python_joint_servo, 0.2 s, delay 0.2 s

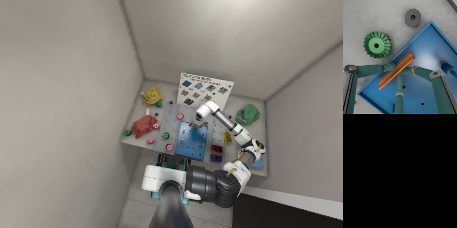R joints 47 42 -61 106 -122 93 43, 438 -129 825, 2 2 -100, -98 -20 -2, 8, tips 0 -16 197, -1 5 198, -9 4 196. Torso joints 417. Base. Camera 44 2 1918, 40 7 -92, 16 -99 0
arm.servo_j([0.812, 0.739, -1.065, 1.850, -2.123, 1.628, 0.746])
arm.gripper.move(0.008)
arm.move_thumb(0.000, -0.016, 0.197)
arm.move_index(-0.001, 0.005, 0.198)
arm.move_middle(-0.009, 0.004, 0.196)
torso.move(0.417)
base.move(0.000, 0.000, 0.000)

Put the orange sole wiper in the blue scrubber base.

arm.servo_j([0.808, 0.739, -1.067, 1.846, -2.126, 1.623, 0.744])
arm.gripper.move(0.011)
arm.move_thumb(0.000, 0.001, 0.192)
arm.move_index(-0.021, -0.012, 0.186)
arm.move_middle(0.010, -0.005, 0.189)
